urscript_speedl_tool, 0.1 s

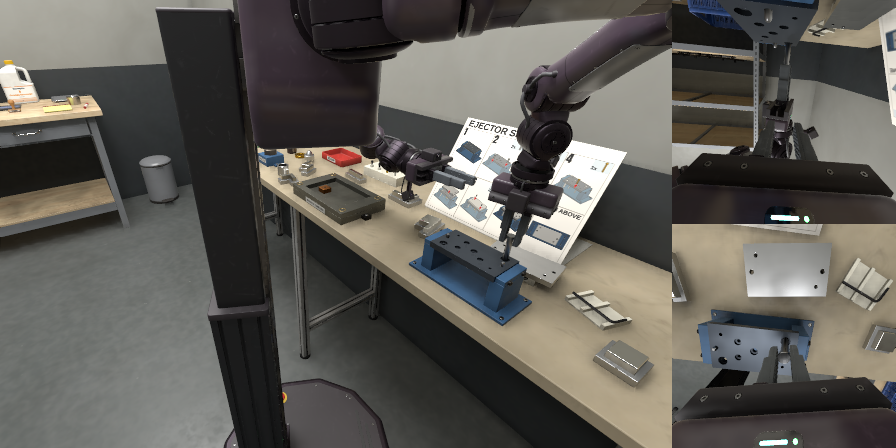R 354 370 599, 0 100 3, 74 2 -68, 16. L 279 291 702, 61 0 -79, 79 0 61, 26. Base. Camera 510, 0 49 87, 100 -1 0

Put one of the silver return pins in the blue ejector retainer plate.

speedl(in_tool([-0.001, -0.006, 0.019, 0.00, -0.03, 0.00]), a=5) # right
rq_move(255) # right
speedl(in_tool([0.000, 0.000, 0.000, 0.00, 0.00, 0.00]), a=5) # left
rq_move(195) # left
set_base([0.000, 0.000, 0.00])
